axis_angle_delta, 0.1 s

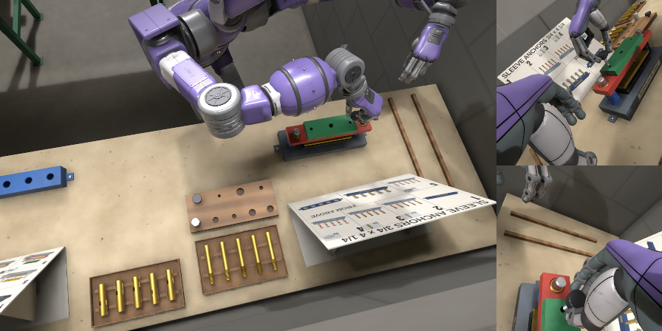R 518 171 166, 0 0 -100, 77 64 0, 21, tips 15 28 124, 24 64 125, 6 64 125, -10 43 56. L 491 391 172, 12 -17 -98, -56 80 -21, 46, tips 15 -16 124, 23 -78 125, 7 -77 126, -10 -40 66. Base. Camera 657 -340 920, -23 21 -95, 56 82 4

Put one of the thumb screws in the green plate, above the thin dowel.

right position: 0.1 0.1 -0.3; gripper: 0.6; thumb: 0.1 1.1 -0.2; index: -0.1 -0.5 -0.1; middle: 0.0 -0.5 -0.1; ring: 0.0 0.0 0.0
left position: 0.0 0.0 0.0; gripper: 4.6; thumb: 0.0 0.0 0.0; index: 0.0 0.0 0.0; middle: 0.0 0.1 0.0; ring: 0.0 0.0 0.0
base: 0.0 0.0 0.0
